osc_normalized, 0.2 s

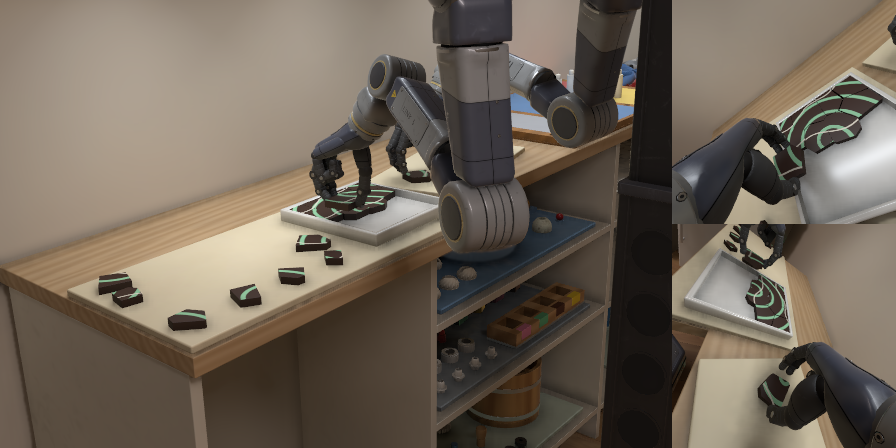R 483 -216 45, 1 2 -100, 42 91 2, 55, tips 15 12 124, 24 82 126, 7 82 126, -10 40 66, -21 39 60. L 400 94 76, 2 0 -100, -100 -8 -2, 44, tips 16 -17 124, 24 -76 126, 6 -76 125, -10 -42 56, -22 -42 51. Base. Camera -543 1140 532, 64 -69 -34, -74 -67 -4

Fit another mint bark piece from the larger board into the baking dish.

[0.000, 0.000, 0.000, 0.000, 0.000, 0.000, -0.15, 0.000, 0.000, 0.000, 0.000, 0.000, 0.000, 0.000, 0.000, 0.000, 0.000, 0.000, 0.000, 0.000, 0.000, 0.000, -0.003, -0.046, -0.100, 0.009, 0.004, -0.079, 0.39, 0.000, 0.000, 0.000, 0.000, 0.000, 0.000, 0.000, 0.000, 0.000, 0.000, 0.000, 0.000, 0.000, 0.000, 0.000, 0.000, 0.000, 0.000]
